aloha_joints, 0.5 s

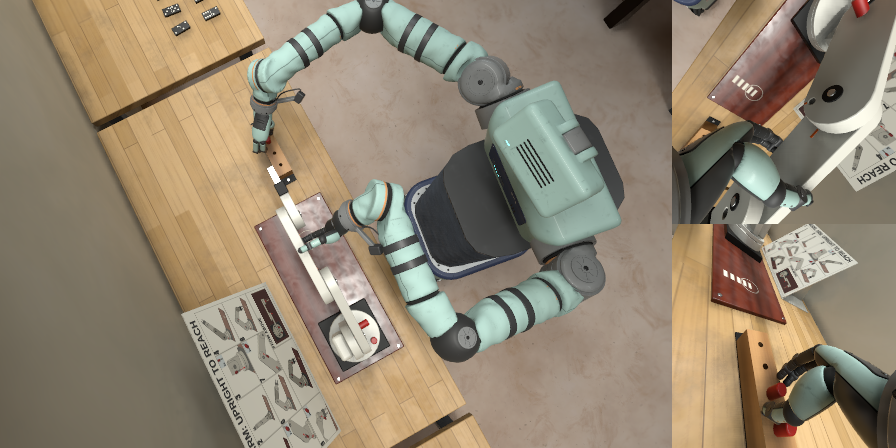R joints 71 76 -52 79 127 -68 -17, 624 -340 856, 0 0 -100, 66 75 0, 32, tips 13 17 104, 18 62 105, 4 62 105. L joints 118 34 -73 95 88 -110 -45, 622 -17 1073, 99 15 0, -3 18 98, 57, tips 13 -4 104, 16 -74 105, 3 -74 105. Torso joints 142. Base. Camera 591 94 2055, -5 -14 -99, -94 34 0
[2.065, 0.601, -1.271, 1.664, 1.540, -1.915, -0.782, 0.70, 0.013, -0.004, 0.104, 0.016, -0.074, 0.105, 0.003, -0.074, 0.105, 1.244, 1.325, -0.906, 1.373, 2.217, -1.192, -0.304, 0.40, 0.013, 0.017, 0.104, 0.018, 0.062, 0.105, 0.004, 0.062, 0.105, 0.142, 0.000, 0.000, 0.000]

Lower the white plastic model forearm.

[2.093, 0.538, -1.360, 1.609, 1.628, -2.031, -0.850, 0.52, 0.013, -0.040, 0.097, 0.018, -0.049, 0.101, 0.004, -0.061, 0.103, 1.246, 1.328, -0.906, 1.379, 2.215, -1.192, -0.299, 0.41, 0.013, 0.017, 0.104, 0.018, 0.061, 0.105, 0.004, 0.062, 0.105, 0.142, 0.000, 0.000, 0.000]
